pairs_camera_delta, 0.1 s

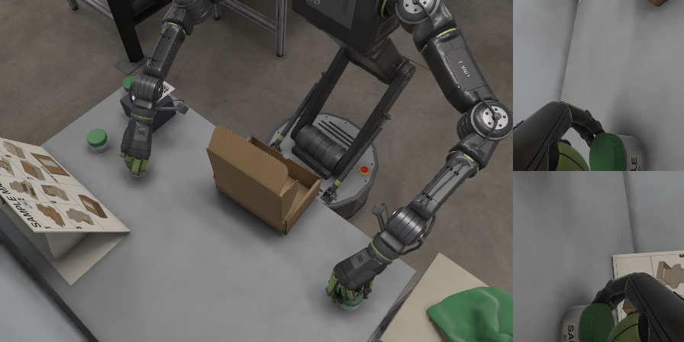R -342 -24 1180, -44 51 74, 12 85 -52, 46, tips 15 16 124, 24 77 125, 5 76 125, -10 41 57, -22 41 52. L 217 287 961, 7 86 50, 99 -12 6, 46, tips 13 -13 124, 24 -75 126, 6 -73 124, -10 -40 60, -21 -40 54. Base. Camera 1801, -2 -53 -85

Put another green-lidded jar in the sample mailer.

R: position x=+0 y=-6 z=-10 rotation rx=+0.1 ry=+0.0 rz=+0.0 grip=-15 thumb thumb_x=+4 thumb_y=+42 thumb_z=-13 index index_x=-2 index_y=-23 index_z=-5 middle middle_x=+0 middle_y=-21 middle_z=-7 ring ring_x=-1 ring_y=+1 ring_z=-1 little little_x=+0 little_y=+1 little_z=-1 | L: position x=+0 y=-6 z=-10 rotation rx=+0.0 ry=+0.1 rz=+0.0 grip=-15 thumb thumb_x=+6 thumb_y=-35 thumb_z=-9 index index_x=-2 index_y=+28 index_z=-8 middle middle_x=-1 middle_y=+8 middle_z=-3 ring ring_x=+0 ring_y=-1 ring_z=-2 little little_x=+0 little_y=-1 little_z=-2 | base forward=+0 left=+0 turn_left=+0.0
